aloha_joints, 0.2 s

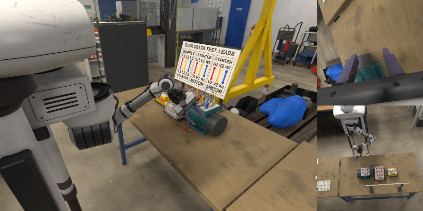R joints -77 54 67 130 -73 -87 -116, 696 35 182, 50 -43 -76, -81 9 -58, 50. Torso joints 677. Base. Camera 176 -424 610, 49 73 -47, 83 -56 -1
[-1.349, 0.949, 1.175, 2.265, -1.274, -1.520, -2.017, 0.46, 0.677, 0.000, 0.000, 0.000]

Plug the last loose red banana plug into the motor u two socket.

[-1.418, 0.865, 1.154, 2.192, -1.316, -1.500, -2.104, 0.46, 0.677, 0.000, 0.000, 0.000]
